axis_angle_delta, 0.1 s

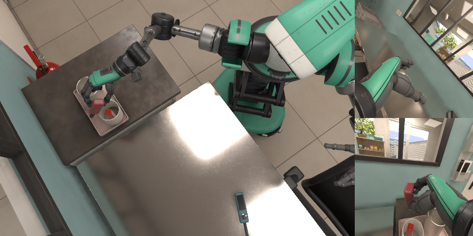R 459 -646 256, 64 -19 -74, 23 -88 42, 29, tips 15 25 124, 23 70 126, 6 68 125, -10 43 56, -22 42 51. L 522 144 281, 35 -92 -18, -93 -36 2, 96, tips 15 12 123, 21 -106 124, 4 -106 125, -13 -107 122, -28 -104 102. Camera 705 -310 1194, -25 -6 -97, -19 98 -1

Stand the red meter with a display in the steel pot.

right position: -2.6 -3.1 1.7; rotation: 0.70 -0.08 -0.71 14.1; gripper: 1.5; thumb: 0.2 1.7 -0.5; index: -0.2 -1.1 -0.3; middle: 0.0 -0.7 -0.2; ring: 0.0 0.0 0.0; little: 0.1 0.0 0.0
left position: 0.0 0.0 0.0
